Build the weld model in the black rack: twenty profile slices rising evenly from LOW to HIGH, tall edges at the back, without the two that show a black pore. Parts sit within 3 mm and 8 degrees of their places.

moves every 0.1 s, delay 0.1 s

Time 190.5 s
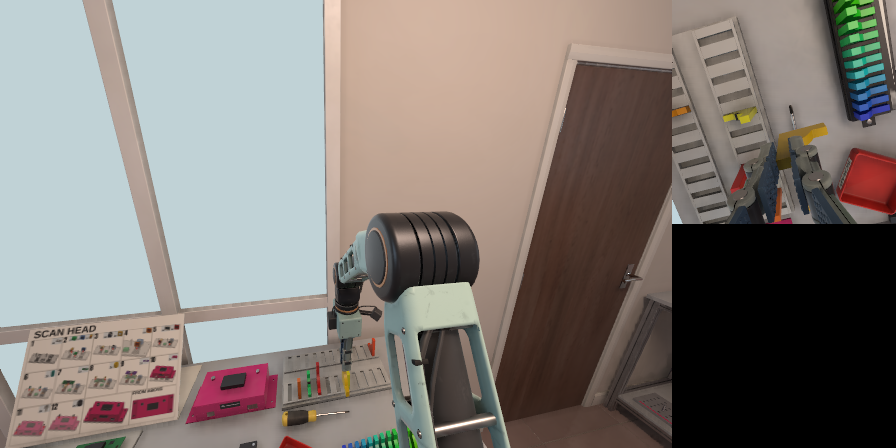C517 R509643378499600501518501402013e521527305

R545500487
R544499486
R544500485
R544500485
R544500485499501499500
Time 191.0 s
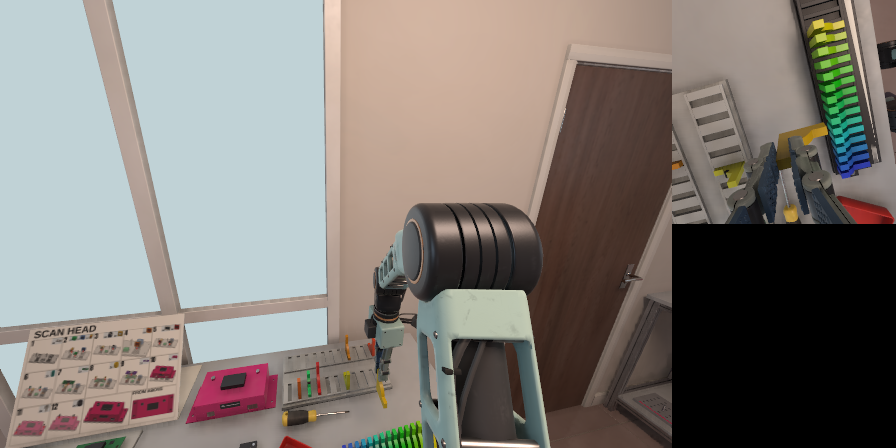C517 R536643370499600500518500402013e530523298

R545500485
R545500485
R545501486
R544503485
R541508486
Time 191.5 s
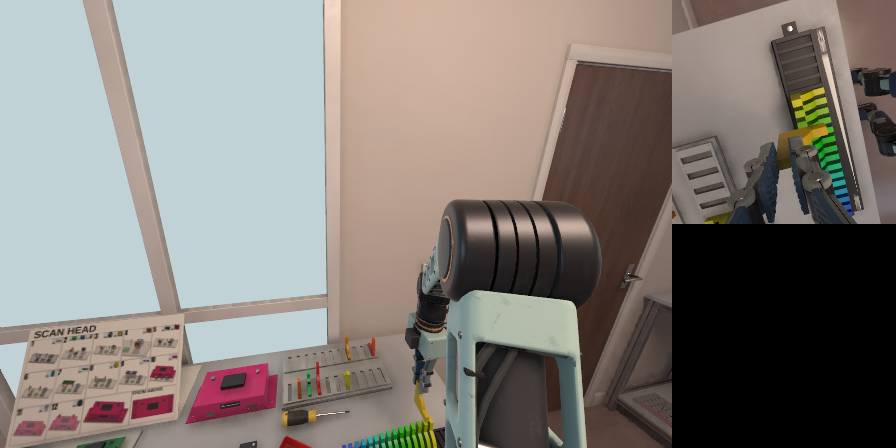C517 R561644361500600500517500401013e537522295

R528522491
R514537496
R503540500
R500535500
R499526500e509509513
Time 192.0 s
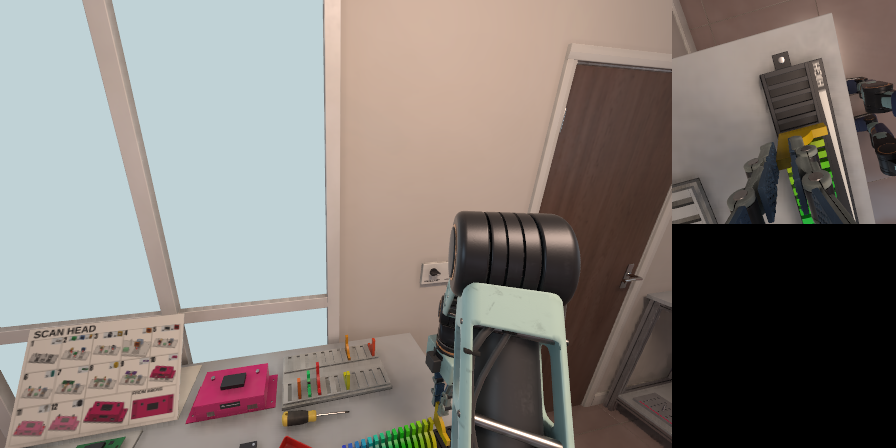C517 R569661359500600499517499401013e543527304

R499518501
R500510501
R500506500
R500503499
hold
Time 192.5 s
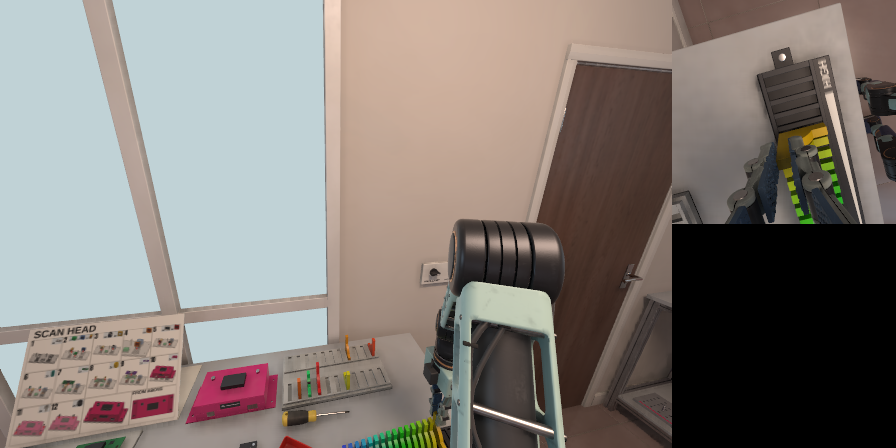C517 R568667359500600499517499401013e545530307

R501500500
hold
hold
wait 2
R499500500501500501500
R499501499
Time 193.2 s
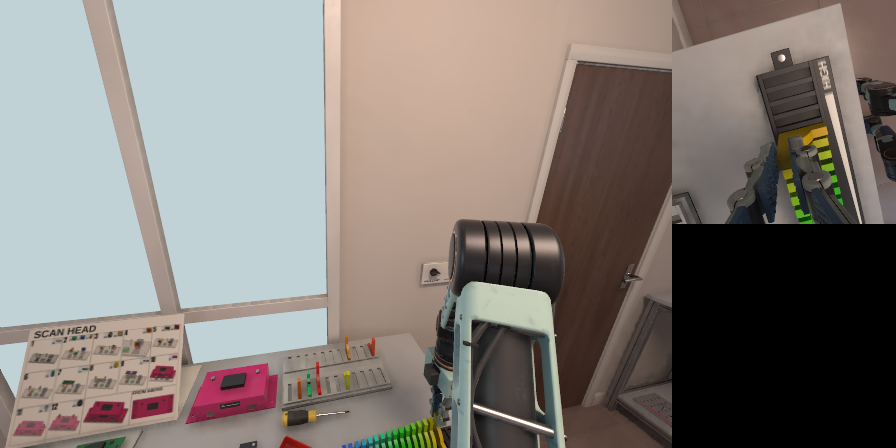C517 R569667359500600500517500401013e545530307

R500502499
R500502500
R500502500
R500502500
R500503500
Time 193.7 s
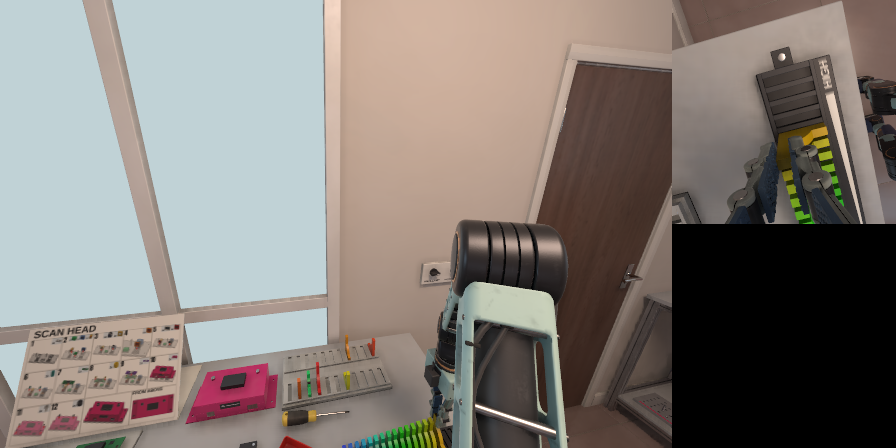C517 R569668359500600500517501401013e546530307

R499503500
hold
R499502500
R500502500
R500502500
